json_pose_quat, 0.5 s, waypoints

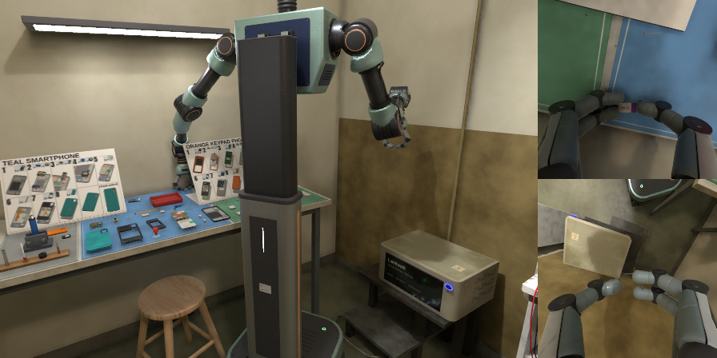R 490 -321 230, 0 0 -100, 20 98 0, 13, tips 0 -15 130, 12 14 130, -12 15 131. L 205 673 -1, 0 0 -100, -94 34 0, 18, tips 0 20 129, 12 -12 130, -12 -17 131. Base. Camera -1035 -487 511, 85 45 -27, 46 -89 -3
{"right": {"position": [0.490, -0.321, 0.230], "rotation": [0.000, 0.101, 0.995, 0.000], "gripper": 0.013, "thumb": [0.000, -0.015, 0.130], "index": [0.012, 0.014, 0.130], "middle": [-0.012, 0.015, 0.131]}, "left": {"position": [0.205, 0.673, -0.001], "rotation": [0.002, -0.573, 0.820, -0.001], "gripper": 0.018, "thumb": [0.000, 0.020, 0.129], "index": [0.012, -0.012, 0.130], "middle": [-0.012, -0.017, 0.131]}, "base": [0.000, 0.000, 0.000]}

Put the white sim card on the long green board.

{"right": {"rotation": [0.001, 0.101, 0.995, 0.000], "index": [0.012, 0.015, 0.131]}, "left": {"position": [0.204, 0.673, -0.002], "rotation": [0.001, -0.573, 0.820, -0.001], "gripper": 0.014, "thumb": [0.000, 0.018, 0.129], "index": [0.012, -0.009, 0.130], "middle": [-0.012, -0.016, 0.130]}}
